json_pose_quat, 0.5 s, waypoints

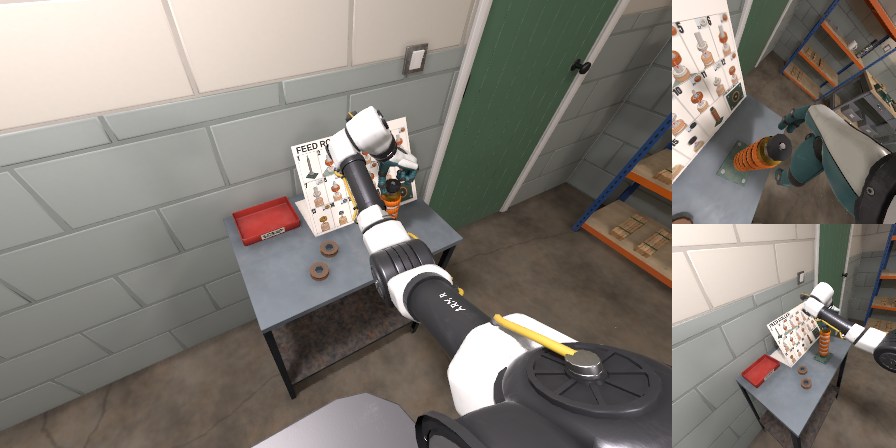R 556 -458 247, 0 0 -100, 1 -100 0, 62, tips 3 9 123, 27 85 126, 8 89 125, -10 40 62, -22 40 56. Base. Head -26 46. Camera 66 -40 753, 61 -31 -73, -45 -90 0
{"arm": {"position": [0.556, -0.458, 0.247], "rotation": [0.002, 1.000, 0.003, 0.001], "gripper": 0.062, "thumb": [0.003, 0.009, 0.123], "index": [0.027, 0.085, 0.126], "middle": [0.008, 0.089, 0.125], "ring": [-0.010, 0.040, 0.062], "little": [-0.022, 0.040, 0.056]}, "base": [0.000, 0.000, 0.000], "head": [-0.462, 0.811]}

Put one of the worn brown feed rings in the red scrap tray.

{"arm": {"position": [0.557, -0.457, 0.259], "rotation": [0.001, 1.000, 0.003, 0.001], "gripper": 0.075, "thumb": [0.014, 0.002, 0.124], "index": [0.023, 0.091, 0.125], "middle": [0.007, 0.092, 0.125], "ring": [-0.010, 0.040, 0.066], "little": [-0.022, 0.040, 0.059]}, "base": [0.000, 0.000, -0.001]}
